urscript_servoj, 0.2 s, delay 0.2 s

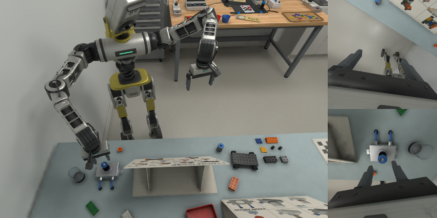R joints 92 28 -101 54 -82 83 -155, 588 -238 144, 0 0 -100, 0 -100 0, 52. L joints -38 132 48 91 122 -91 31, 446 300 344, 0 0 -100, 0 -100 0, 110. Torso joints 486. Base. Camera 1018 -54 958, -61 18 -77, 30 95 -1
servoj([1.6117, 0.4865, -1.7714, 0.9472, -1.4327, 1.4482, -2.6968]) # right
rq_move(135) # right
servoj([-0.6617, 2.3046, 0.8406, 1.5909, 2.1272, -1.5861, 0.5400]) # left
rq_move(0) # left
set_torso([0.486])
set_base([0.000, 0.000, 0.0000])

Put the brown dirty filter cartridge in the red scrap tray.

servoj([1.5155, 0.4571, -1.7835, 0.8821, -1.4610, 1.3550, -2.7008]) # right
servoj([-0.6609, 2.3036, 0.8406, 1.5920, 2.1273, -1.5863, 0.5403]) # left
set_base([0.000, 0.000, 0.0001])
